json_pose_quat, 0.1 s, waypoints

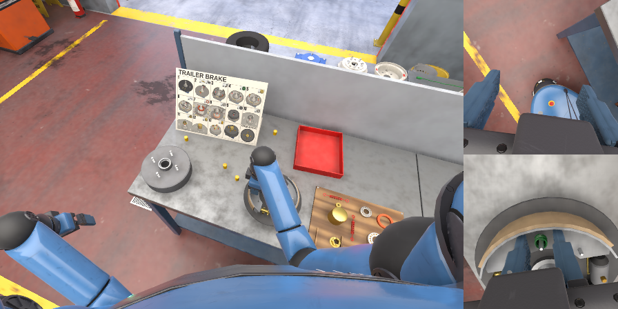R 435 -168 80, 0 0 -100, 87 -50 0, 30. L 346 431 198, 26 10 -96, 34 -94 0, 94. Base. Camera 99 -12 879, 53 -9 -84, -17 -99 0
{"right": {"position": [0.435, -0.168, 0.080], "rotation": [0.003, 0.866, 0.500, 0.000], "gripper": 0.030}, "left": {"position": [0.346, 0.431, 0.198], "rotation": [0.025, -0.975, -0.172, -0.137], "gripper": 0.094}, "base": [0.000, 0.000, 0.000]}

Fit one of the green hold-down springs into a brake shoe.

{"right": {"position": [0.435, -0.167, 0.079], "rotation": [0.004, 0.866, 0.500, 0.004], "gripper": 0.025}, "left": {"position": [0.346, 0.431, 0.197]}, "base": [0.000, 0.000, 0.001]}
